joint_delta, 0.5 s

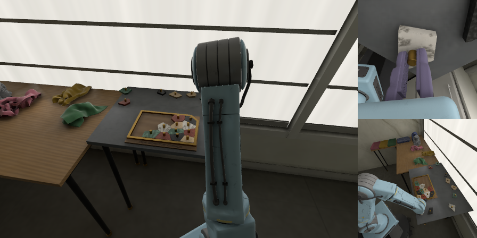R joints 14 28 -28 122 11 41 91, 397 -245 866, 0 0 -100, 36 -93 0, 12. Torso joints 448. Base. Head -27 40. Camera 16 146 1445, 68 -35 -64, -45 -89 0

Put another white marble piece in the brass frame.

R496495496498493508502495 B500500500
